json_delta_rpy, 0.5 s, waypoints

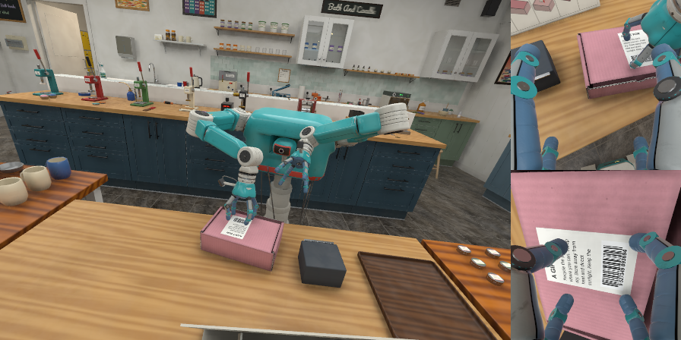R 553 -79 904, 31 0 -95, -66 72 -21, 77, tips 0 -44 123, 50 0 124, 0 46 124, -44 0 123. L 408 69 1013, 77 -17 -62, 27 -79 55, 126, tips 0 73 124, 73 0 123, 0 -73 124, -73 0 124. Base. Camera 1190 99 1387, -89 -20 -41, -26 96 9

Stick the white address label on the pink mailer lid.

{"right": {"position": {"x": -8.7, "y": -17.7, "z": 48.7}, "rotation": {"roll": 0.4, "pitch": 1.7, "yaw": -0.1}, "grip": 0.75, "thumb": {"thumb_x": 0.0, "thumb_y": -12.2, "thumb_z": 0.1}, "index": {"index_x": 5.8, "index_y": 0.0, "index_z": -0.6}, "middle": {"middle_x": 0.0, "middle_y": 9.1, "middle_z": -0.6}, "ring": {"ring_x": -11.7, "ring_y": 0.0, "ring_z": 0.1}}, "left": {"position": {"x": -0.3, "y": 0.0, "z": 0.3}, "thumb": {"thumb_x": 0.0, "thumb_y": -0.6, "thumb_z": 0.0}, "index": {"index_x": -0.5, "index_y": 0.0, "index_z": 0.1}, "middle": {"middle_x": 0.0, "middle_y": 0.5, "middle_z": 0.1}, "ring": {"ring_x": 0.5, "ring_y": 0.0, "ring_z": 0.1}}, "base": {"forward": 0.1, "left": 0.0, "turn_left": 0.0}}
